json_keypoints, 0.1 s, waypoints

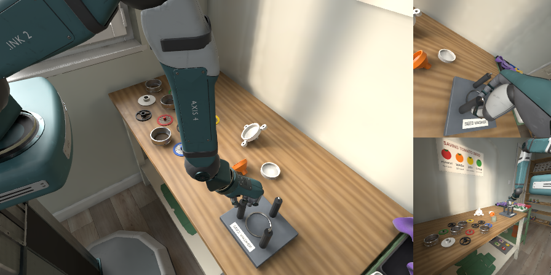R 499 -181 105, 0 0 -100, 91 -41 0, 11, tips 15 28 125, 16 64 125, 7 45 65. Camera 259 -436 718, 30 62 -72, 90 -43 0
{"arm": {"points": [498.7, -181.4, 225.0, 484.4, -175.0, 105.0, 513.0, -187.9, 105.0], "thumb": [15.0, 28.0, 124.8], "index": [15.6, 63.8, 125.1], "middle": [7.0, 44.9, 64.9]}}

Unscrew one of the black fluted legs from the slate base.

{"arm": {"points": [499.5, -181.1, 224.8, 482.5, -174.1, 104.9, 515.1, -188.7, 104.7], "thumb": [15.1, 25.7, 124.7], "index": [15.4, 66.5, 125.1], "middle": [7.0, 45.0, 67.0]}}
